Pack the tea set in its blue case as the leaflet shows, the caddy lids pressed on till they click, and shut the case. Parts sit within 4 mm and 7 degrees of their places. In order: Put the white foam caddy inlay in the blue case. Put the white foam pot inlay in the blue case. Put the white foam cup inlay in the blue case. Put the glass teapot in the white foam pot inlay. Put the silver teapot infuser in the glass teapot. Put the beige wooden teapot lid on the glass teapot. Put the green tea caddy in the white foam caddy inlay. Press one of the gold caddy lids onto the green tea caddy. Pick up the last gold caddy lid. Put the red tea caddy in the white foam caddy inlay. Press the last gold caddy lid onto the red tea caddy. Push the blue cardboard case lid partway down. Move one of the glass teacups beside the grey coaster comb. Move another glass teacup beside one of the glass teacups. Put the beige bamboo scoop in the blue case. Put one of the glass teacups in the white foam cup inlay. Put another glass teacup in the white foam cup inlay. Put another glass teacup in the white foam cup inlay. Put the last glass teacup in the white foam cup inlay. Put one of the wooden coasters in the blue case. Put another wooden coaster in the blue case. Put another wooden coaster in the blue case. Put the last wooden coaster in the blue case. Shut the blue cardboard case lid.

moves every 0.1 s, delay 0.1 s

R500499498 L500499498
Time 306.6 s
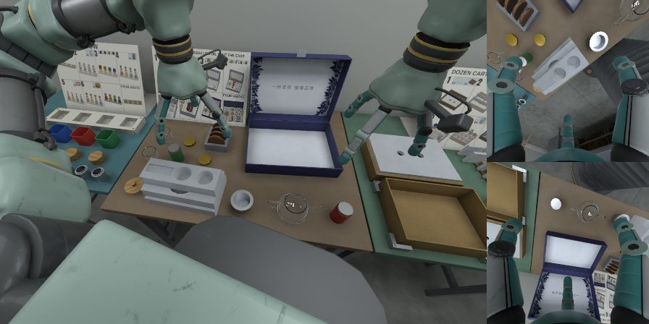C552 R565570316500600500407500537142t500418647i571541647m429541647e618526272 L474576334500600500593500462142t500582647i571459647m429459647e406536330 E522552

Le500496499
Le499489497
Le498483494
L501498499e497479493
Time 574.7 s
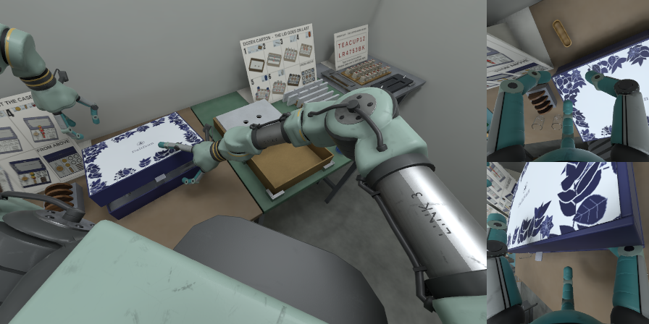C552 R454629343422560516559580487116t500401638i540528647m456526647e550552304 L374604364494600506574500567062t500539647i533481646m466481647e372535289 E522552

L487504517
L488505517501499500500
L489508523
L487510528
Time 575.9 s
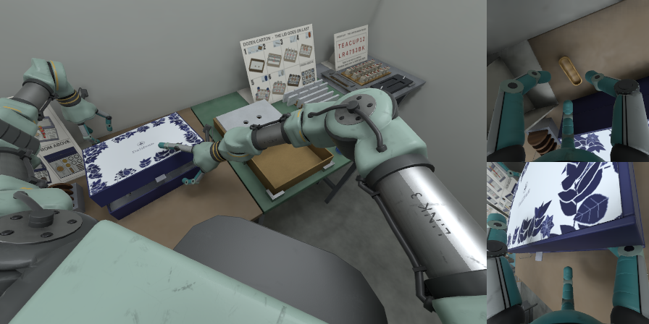C552 R454629343422560516559580487116t500401638i540528647m456526647e550552304 L363632382494600506574500567062t500539647i533481646m466481647e384570309 E522552

L501521497
L500510497
L501503497
hold
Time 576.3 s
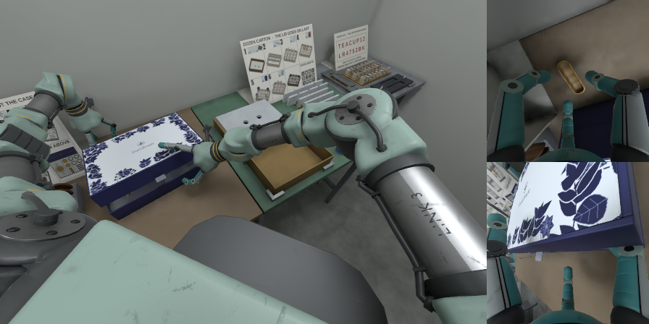C552 R454629343422560516559580487116t500401638i540528647m456526647e550552304 L363640382494600507574500567062t500539647i533481646m466481647e386574310 E522552

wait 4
L502497497
hold
hold
L501498497
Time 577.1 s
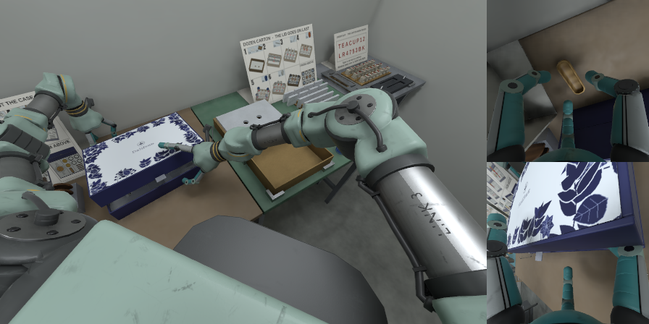C552 R454629343422560516559580487116t500401638i540528647m456526647e550552304 L363640382494600507574500567062t500539647i533481646m466481647e386574309 E522552

hold
hold
L501501497499499499500
L502504496498498498500
L503507495497497497500
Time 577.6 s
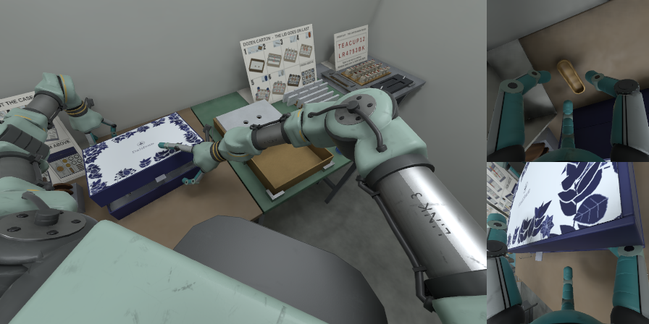C552 R454629343422560516559580487116t500401638i540528647m456526647e550553304 L363640382495600506573500568062t500539647i533481646m466481647e386574309 E522552

L503509495496497497500
L502511495497497498500
L502512495498498498500
L501511496
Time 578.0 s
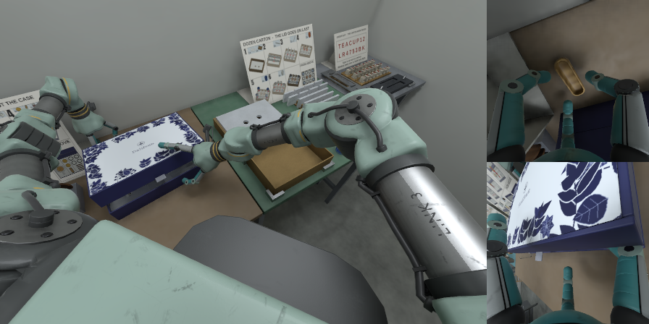C552 R454629343422560516559580487116t500401638i540528647m456526647e550552304 L364644381498600502571500570062t500539647i533481646m466481647e389576313 E522552

L501510496
L502508497
L502505497
hold
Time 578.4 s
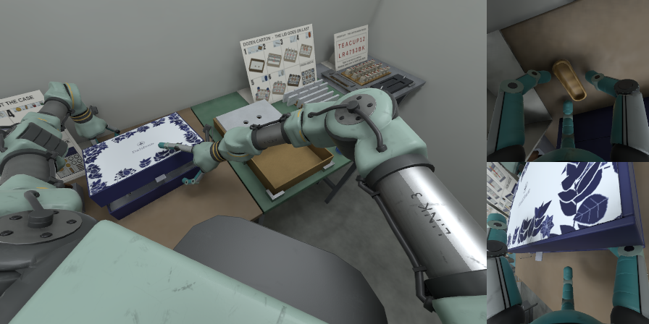C552 R454629343422560516559580487116t500401638i540528647m456526647e550552304 L364648380499600502571500571062t500539647i533481646m466481647e391577314 E522552

hold
hold
L501498497
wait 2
Lt500494500i496502500m504502500
hold
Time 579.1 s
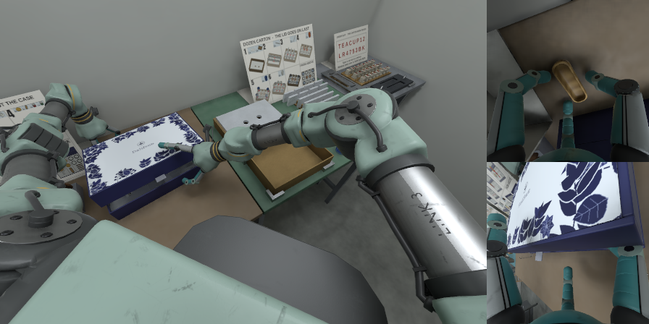C552 R454629343422560516559580487116t500401638i540528647m456526647e550552304 L364648380498600502571500571062t500539647i533481646m466481647e391578314 E522552

Lt500494500i496502500m504502500
Lt500494500i496502500m504502500
Lt500494500i496502500m504502500
Lt500494500i496502500m504503500
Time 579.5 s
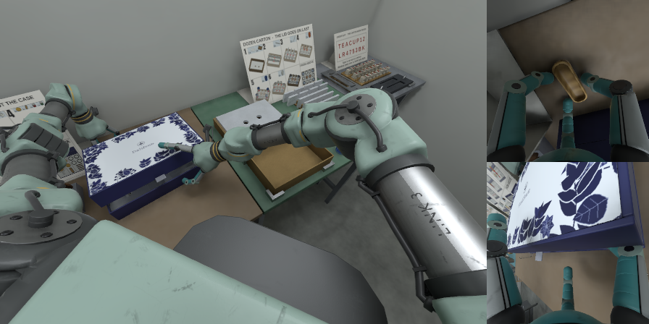C552 R454629343422560516559580487116t500401638i540528647m456526647e550552304 L364648380498600502571500571048t500531647i528483646m471483647e391578314 E522552

Lt500494500i496502500m504503500
Lt500494500i496502500m504502500
Lt500499499i496503500m501501500
Lt500500499i496503500m499500500
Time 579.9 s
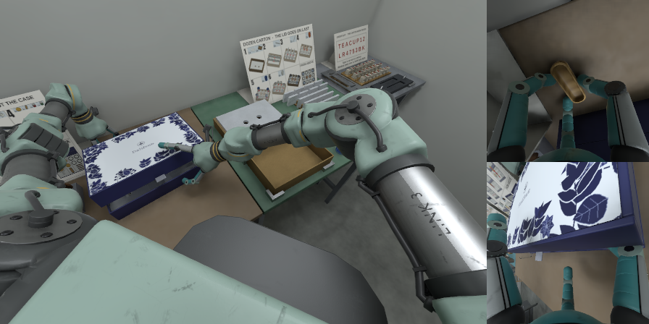C552 R454629343422560516559580487116t500401638i540528647m456526647e550552304 L364648380499600502571500571039t500525647i524485647m475485647e391578314 E522552

Li496504500m499500500
Lt500496499i499502499m503502499
Lt500492498i496504498m508505498
Lt500490497i494505497m509506497
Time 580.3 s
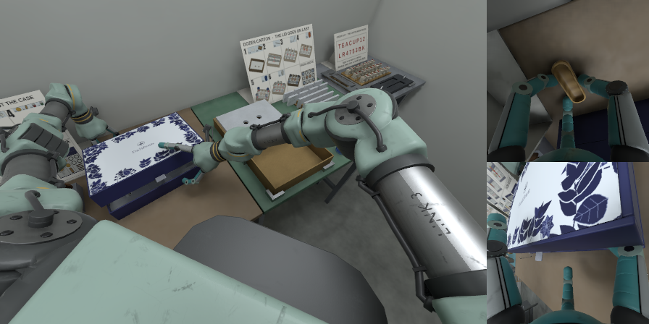C552 R454629343422560516559580487116t500401638i540528647m456526647e550552304 L364648380498600502571500571038t500526647i522486647m476485647e391578314 E522552

Lm506506497
Li495506497m503505498
L502496497i498506498m500505499
L502486498
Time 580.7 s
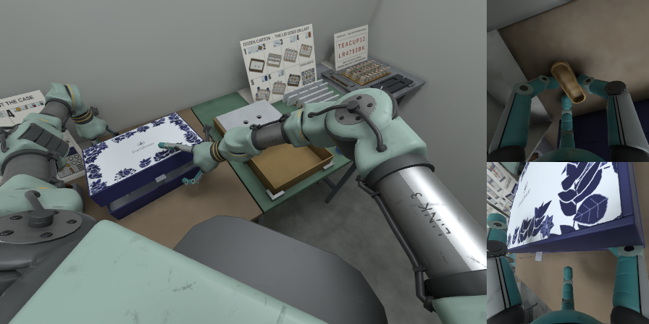C552 R454629343422560516559580487116t500401638i540528647m456526647e550552304 L364648380498600502571500571031t500525647i518487645m482487645e391578314 E522552

L502474498
L502459498i500506499m499505499
L503448497
L502442497
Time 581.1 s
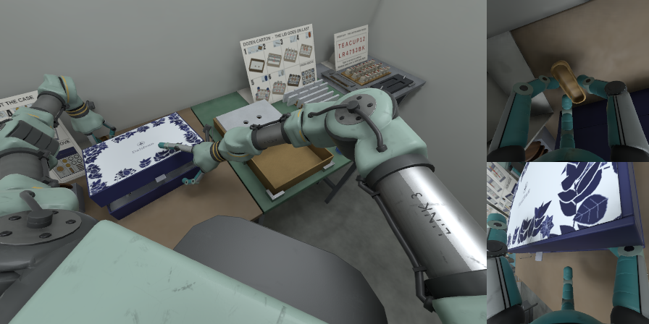C552 R454629343422560516559580487116t500401638i540528647m456526647e550552304 L364640381498600502571500571031t500525647i518487645m481487645e389575313 E522552

L502439497i501507499m499506500
L502439497
L503440496
L507446486500502500500
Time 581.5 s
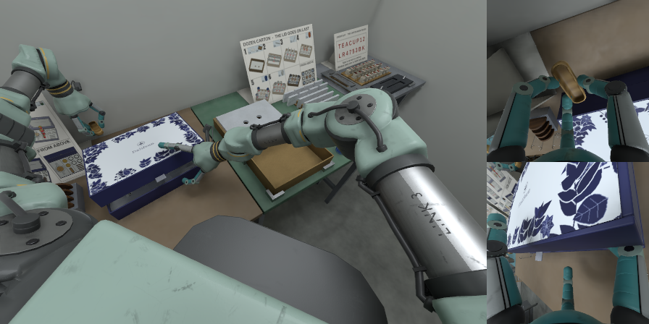C552 R454629343422560516559580487116t500401638i540528647m456526647e550552304 L364620380498600502571500571031t500525647i518488645m481487645e384565311 E522552

L513454474499504500500
L519467461499506500500
L524478452499508499500
L526486447499509499500
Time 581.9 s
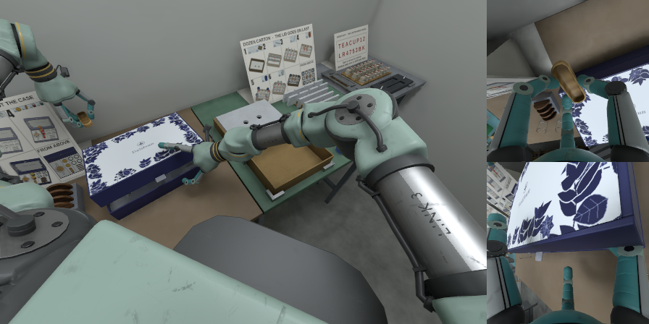C552 R454629343422560516559580487116t500401638i540528647m456526647e550552304 L368606372498600502574501567031t500525647i518488645m481488645e378557303 E522552

L526489445498509498500
L519492443498507498500e483460452
L511495441499505498500
L501499440
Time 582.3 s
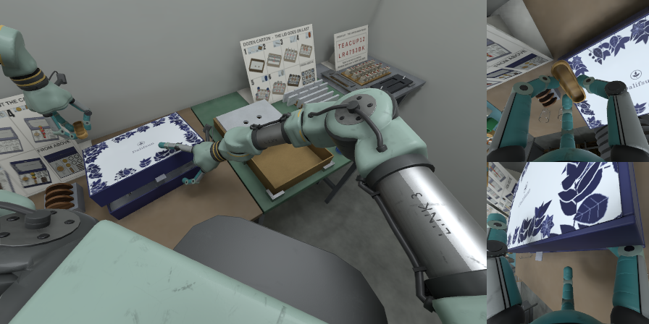C552 R454629343422560516558580487116t500401638i540528647m456526647e550552304 L376602355498600500580501560031t500525647i518488645m481488645e369543286 E522552

L495501440e491474448
L491502440
L490502440
L489503440
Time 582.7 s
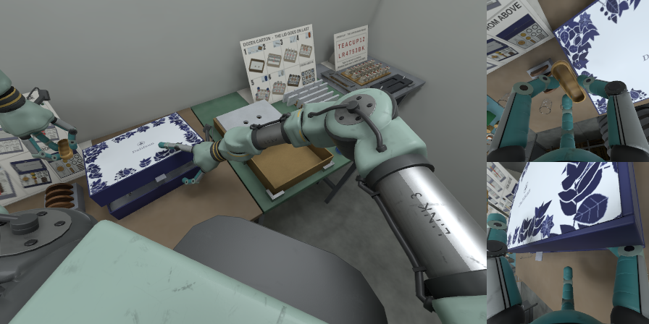C552 R454629343422560516559580487116t500401638i540528647m456526647e550553304 L374603335499600500581501558031t500525647i518488645m481488645e366533268 E522552

L490503442e502488450
L491502446
L492501452
L494500461
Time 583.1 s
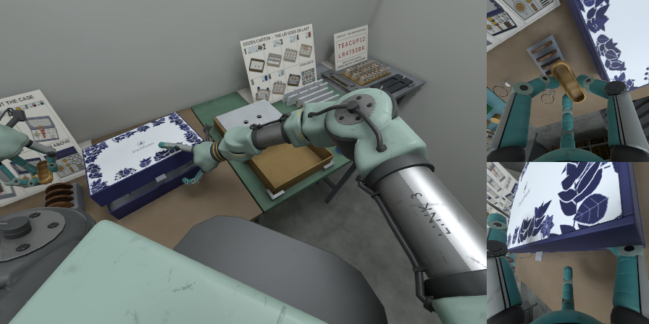C552 R454629344422560516559580487116t500401638i540528647m456526647e550552304 L370604317499600500581500559031t500525647i518488645m481488645e366527250 E522552

L496500471
L498500482
L499499491
hold
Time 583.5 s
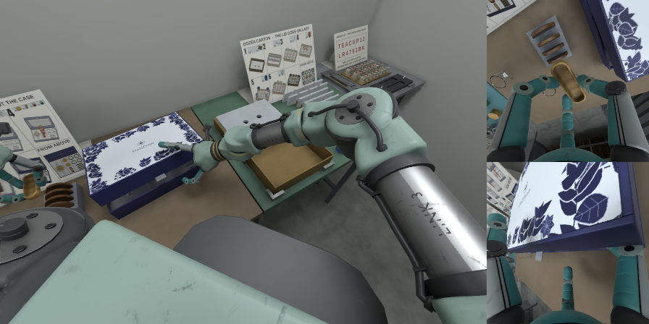C552 R454629344422560516559580487116t500401638i540528647m456526647e550552305 L368605308500600500581500559031t500525647i518488645m481488645e368525240 E522552

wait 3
L500498499
L500499500
L500499500
hold
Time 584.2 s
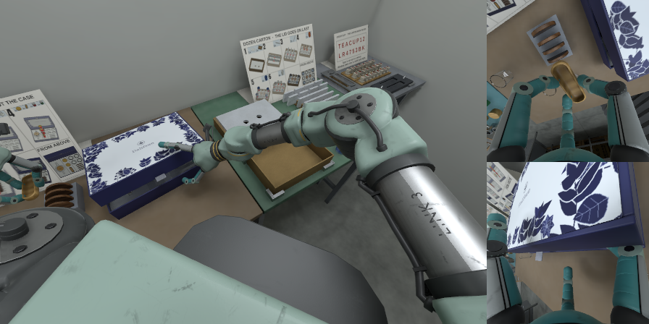C552 R454629344422560516559580487116t500401638i540528647m456526647e550552305 L368604308500600500581500559031t500525647i518488645m481488645e368525240 E522552

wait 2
L501498499
R502498499500500500500 L502498501 B500500502
R504498500500501500500 L503498503500501500500 B500500504
R506498500 L504499505 B500500506
R508499501500502500500 L505499506500502500500 B500500507
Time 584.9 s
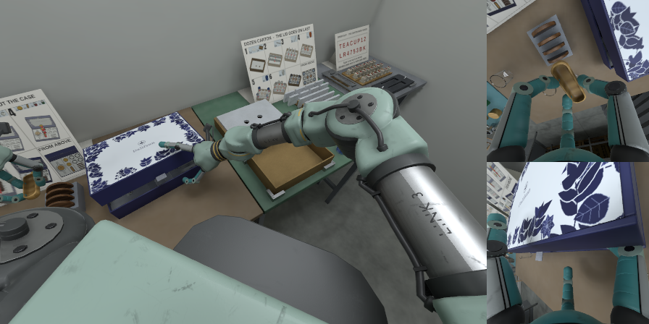C552 R455629344422560516558580486116t500401638i540528647m456526647e550552305 L369604308500600500581500558031t500525647i518488645m481488645e368525241 E522552

R510499502500502500500 L507499508500502500500e496505512 B500500509
R512499503500503500500 L509498510500503500500 B500500511
R513498503501503500500 L510498513500503500500 B500500513
R515499503501503500500 L511499514500503500500 B500500514
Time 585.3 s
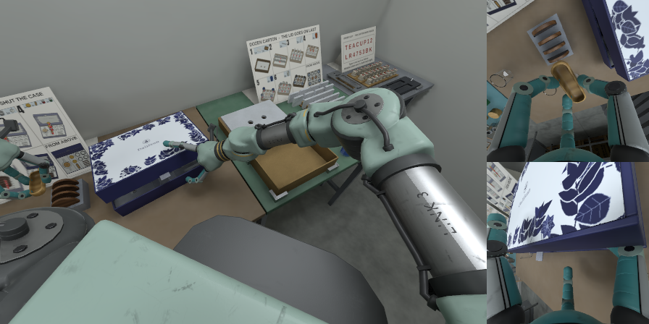C552 R458630345422560518558580484116t500401638i540528647m456526647e553553305 L370605311500600500583500556031t500525647i518488645m481488645e367526243 E522552

R516498503500503500500 L513499516500504500500 B500500516
R518498504500504500500 L514498518500504500500 B500500517
R520498504500504500500 L516498519500505500500 B500500518
R521499504500504500500 L517498520501505500500 B500500520
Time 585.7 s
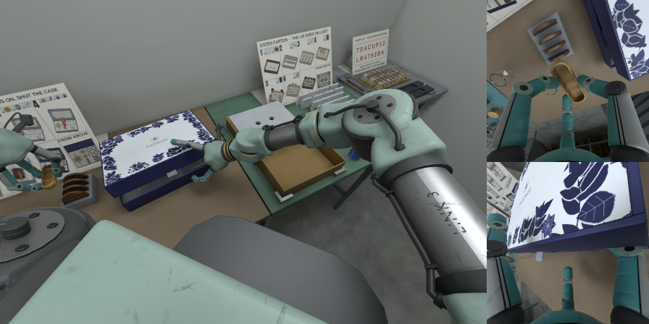C552 R463630347423560522557580482116t500401638i540528647m456526647e558553305 L374605317500600499585501553031t500525647i518488645m481488645e366527249 E522552

R523499505500505500500 L518499521501505500500e498510525 B500500521
R523499504500505500500 L519499522501505500500 B500500522
R525499504500505500500 L521499523500506500500 B500500522
R525498504500505500500 L522498523500506500500 B500500523
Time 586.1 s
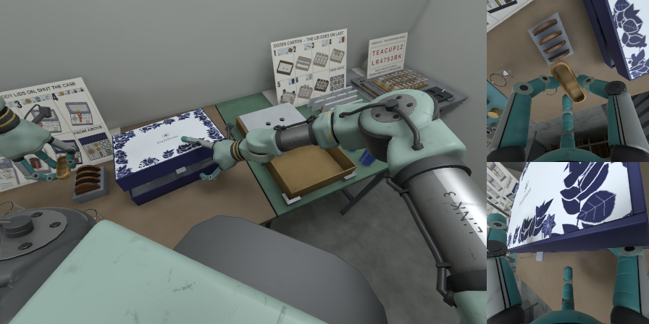C552 R470630349424560526556580478116t500401638i540528647m456526647e564553304 L380605324500600500588500548031t500525647i518488645m481488645e365529257 E522552

R526498504501506500500 L523498523500506500500 B500500524
R527498503501506500500 L523498523500506500500 B500500525
R527499503500506499500 L524499523500506500500 B500500525
R527499502500505499500 L524499522500506500500 B500500524
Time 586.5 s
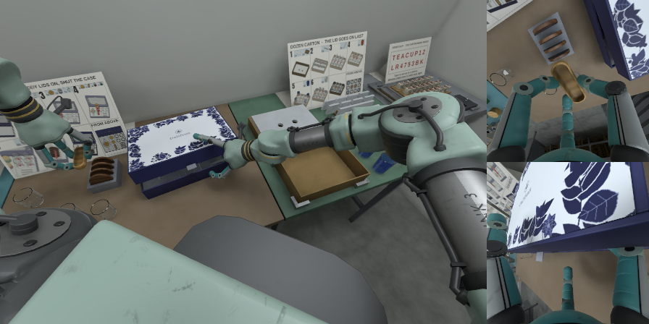C552 R479629350426560532554580475116t500401638i540529647m456526647e573553303 L387605333500600500591500541031t500525647i518488645m481488646e365532267 E522552

R527499502500505500500 L525499522501506500500 B500500524
R528498501500505500500 L525499522501507500500 B500500524
R527498501500506500500 L526499521500506500500 B500500524
R527498500500506500500 L526498520500506500500 B500500523
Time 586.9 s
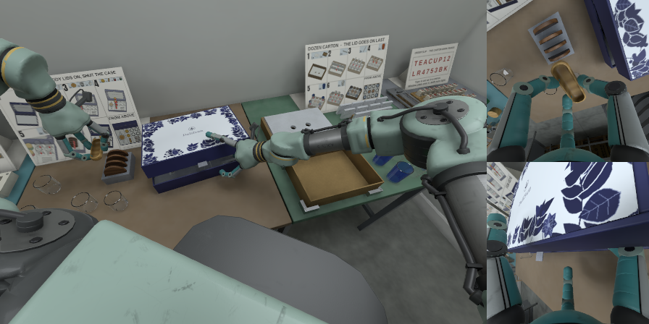C552 R488629351429560537552580471116t500401638i540528647m456526647e581554301 L395605341500600500594500535031t500525647i518488645m481488646e367537277 E522552

R526499500500505500500 L525498519500506500500 B500500523
R526499499500505500500 L524498518501506500500 B500500522
R524499499500505500500 L524499516501505500500 B500500521
R523498499501505500500 L523499515500505500500 B500500520
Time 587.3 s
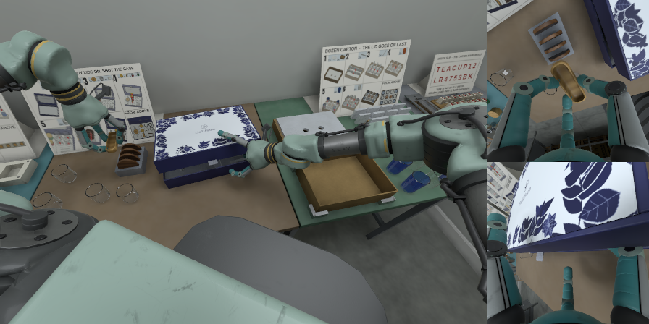C552 R497629352432560542550580467116t500401638i540528647m456526647e588554298 L404605348500600500596500528031t500525647i518488645m481488646e369544286 E522552

R522498498500504500500 L522499514500505500500 B500500519
R520499498500504500500 L521499513500505500500 B500500518
R519499498500504500500 L520498512500504500500 B500500516
R517499498 L518498510500504500500 B500500514
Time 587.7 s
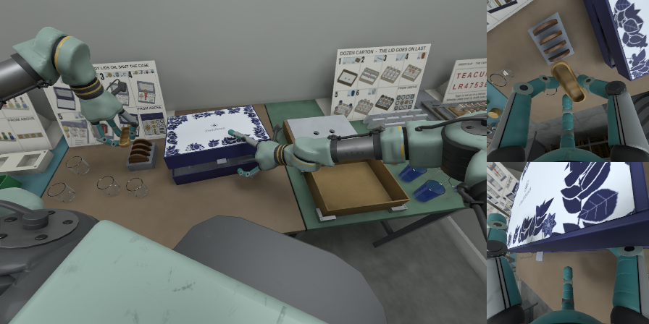C552 R504629352434560545548580464116t500401638i540528647m456526647e594555295 L411605353500600500598500522031t500525647i518488645m481488646e372551294 E522552

R516499497500503500500 L516498509500503500500 B500500513
R514499497 L514498507501503501500 B500500512
R512498498500502499500 L512499506 B500500510
R510498498501502499500 L511499504500502500500 B500500507
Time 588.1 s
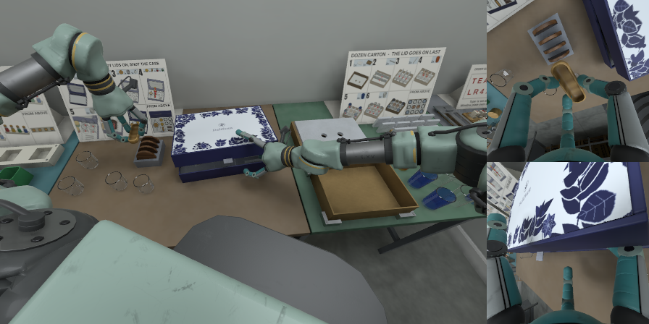C552 R510629351436560548547580462116t500401638i539528647m456526647e599556292 L417605357500600500598500518031t500525647i518488645m481488646e375556300 E522552

R508498498 L508499503500502500500 B500500505
R506499498500501500500 L506499502 B500500504
L504498500
R503498498 L504498500 B500500501
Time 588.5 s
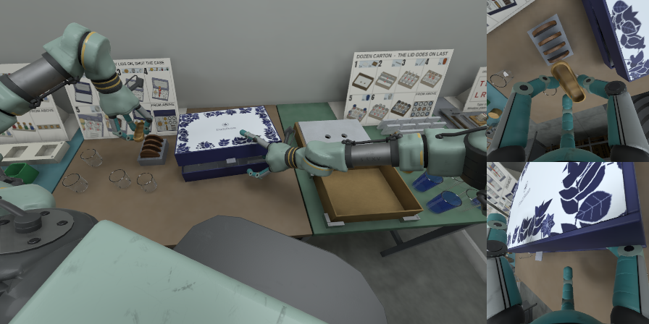C552 R513629351437560550546580462116t500401638i539528647m456526647e601557291 L419605358499600500599501516031t500525647i518488645m481488646e377559303 E522552

R504498498500501500500 L504498500500501500500 B501500503
R506498497 L506499501 B501500506
R508499496500502500500 L509499503500502500500 B501500508
R510499495501503500500 L512499504500503500500 B502500511
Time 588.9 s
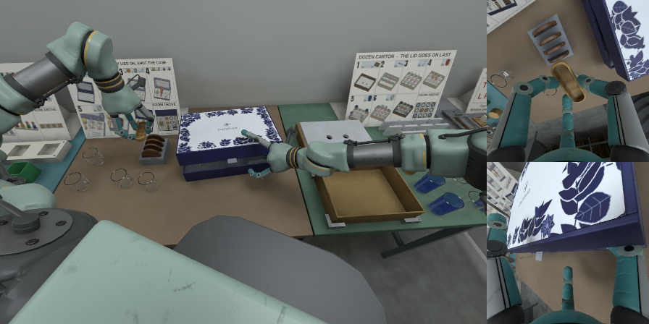C552 R514629351438560550546580461116t500401638i539528647m456526647e602557291 L421605359499600500599501515031t500525647i518488645m481488646e378559304 E522552

R512498494501503500500 L514498505500504500500 B503499514
R515499493500503500500 L517498506500504500500 B503499516
R518499492500504500500 L520498506500504500500 B503500518
R519499491500505500500 L522498507501505500500 B504500520
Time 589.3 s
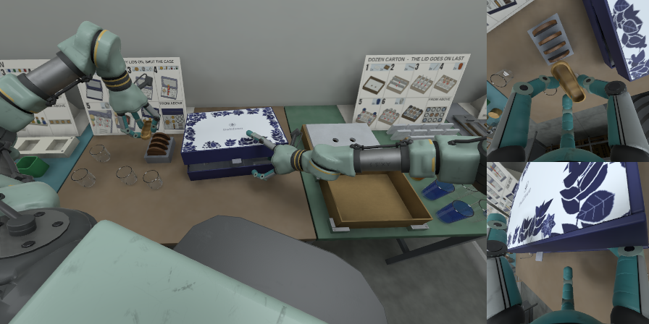C552 R518629350440560553544580460116t500401638i540528647m456526647e606558288 L425605361499600500599501511031t500525647i518488645m481488646e381561308 E522552

R520499491500505500500 L523499507500505500500 B504499521
R521499490500505500500 L525499508500506500500 B504499522
R522499489500505500500 L527498507500506500500 B504499523
R522499488500505500500 L526498507501506500500 B505500523
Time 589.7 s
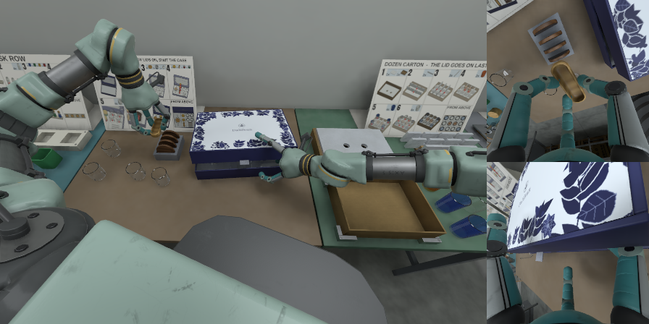C552 R524629347443560556541580457116t500401638i540528647m456526647e612561283 L433605364500600500600500505031t500525647i518488645m481488646e386564314 E522552

R522498488500505499500e519516479 L526499507500506500500 B505500523
R521499488500505500500 L526499507500506500500 B504499523
R520499488500505500500e517518478 L526499506500506500500 B504499522
R519498488501505500500 L525497504501505500500 B504499520
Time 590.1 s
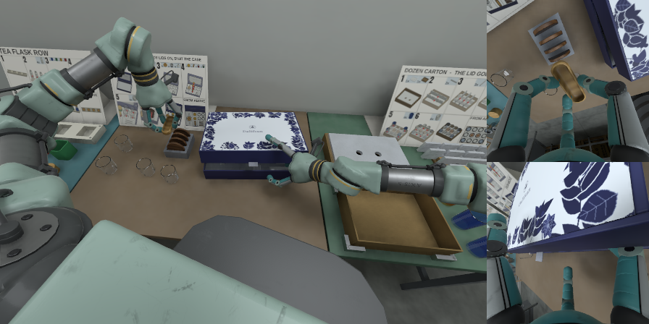C552 R532629343447560560538580454116t500401638i540528647m456526647e619566275 L441605367499600500600501498031t500525647i518488645m481488646e392565320 E522552

R518499488501504500500e514516479 L523498504501505500500 B503500519
R516499489500504500500e512515480 L521498504500504500500 B503500518
R514499489500504500500 L518499502500504500500 B503500515
R512498492e508512485 L516499502500503500500 B503499512
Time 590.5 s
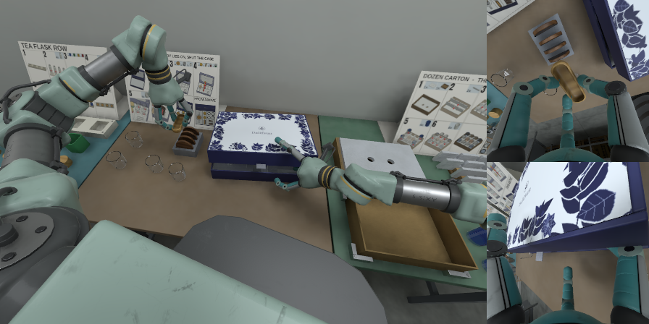C552 R538629340450560563536580452116t500401638i540528647m456526647e624572268 L449605369499600500600501492031t500525647i518488645m481488646e397565324 E522552

R510499493500502500500 L514499501500503500500 B502499510
R509499494500502500500 L511498500 B501500508
R506498495 L507497499 B501500505
L503498499
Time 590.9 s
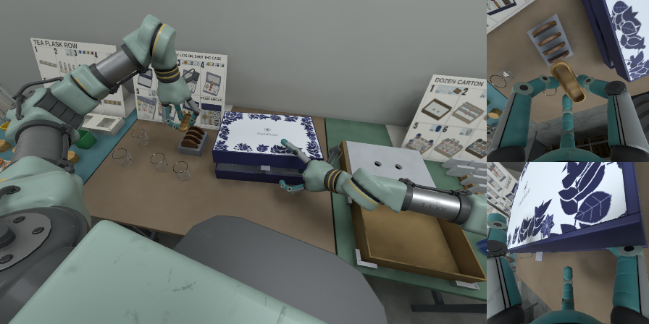C552 R541629338452560564534580450116t500401638i539528647m456526647e626575263 L453605369499600500599501489031t500525647i518488645m481488646e401565327 E522552

hold
hold
hold
R500497499
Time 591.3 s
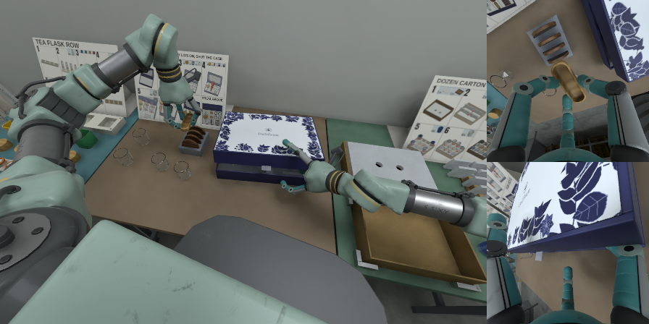C552 R542629337453560565534580450116t500401638i539528647m456526647e627575262 L454605370500600500599500489031t500525647i518488645m481488646e402565328 E522552

R501492500499500499500e499494503
R501484502498500497500e499488506
R501475505496500496500
R501469507495500495500
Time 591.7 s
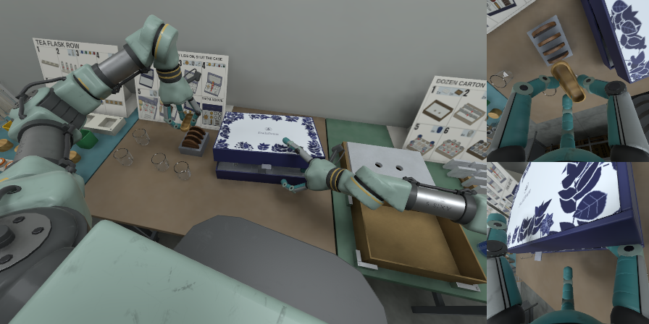C552 R542627338454562564535579449116t500401638i539528647m456526647e627574263 L454605370500600500599500489031t500525647i518488645m481488646e402566328 E522552

R501466510494502495500
R501465512494504495500
R501466514494506495500
R502467516494507495500
